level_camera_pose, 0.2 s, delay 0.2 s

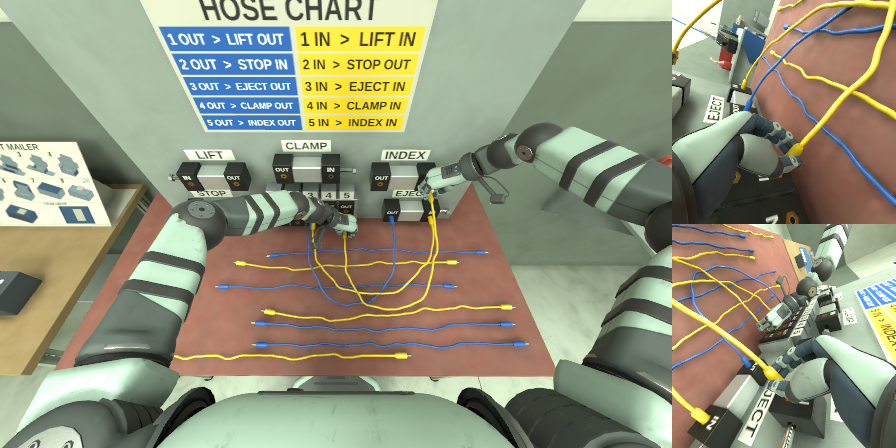R 257 491 446, 2 97 26, -100 0 4, 8, tips 10 28 104, 20 48 106, 5 49 105, -8 36 46. L 32 678 444, -2 97 26, -100 0 -6, 8, tips 12 -27 105, 21 -47 105, 7 -48 105, -8 -37 47. Base. Head 0 54. Camera 1546, 0 81 58, 100 0 0
R564623362502597526400500504008t500500500i500500500m500500500r500500500 L508669361498597526400500494008t500500500i500500500m500500500r500500500 B500500500 E500500

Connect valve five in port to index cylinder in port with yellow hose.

R564623366502596527400500505000t504523491i498487495m499490495 L508670365498596526400500492000t504476491i497510496m498511494
